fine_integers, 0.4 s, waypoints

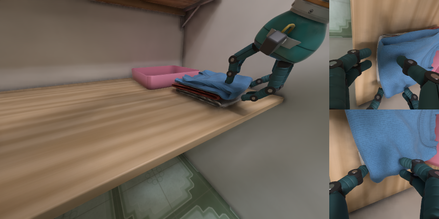R 583 -254 877, 35 36 -86, 69 53 50, 53, tips 0 -36 145, 12 34 147, -12 34 146. L 479 -180 871, 45 18 -88, 69 56 47, 42, tips 0 30 146, 12 -29 147, -12 -29 147. Base. Head 2 28. Camera 189 3 954, 88 3 -47, 3 -100 0
58268,-25435,87671,12512,25936,7356,5274,0,-3551,14545,1152,3422,14664,-1152,3444,14650,47870,-18047,87108,12281,24720,5322,4224,0,3015,14558,1152,-2923,14661,-1152,-2914,14654,0,0,0,344,4886

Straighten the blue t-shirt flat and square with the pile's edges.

58264,-25474,87805,12527,25950,7356,5285,0,-3528,14544,1151,3456,14667,-1152,3477,14652,47872,-18145,87108,12283,24720,5323,4261,0,3089,14591,1151,-2961,14668,-1152,-2894,14608,0,4,-3,330,4888
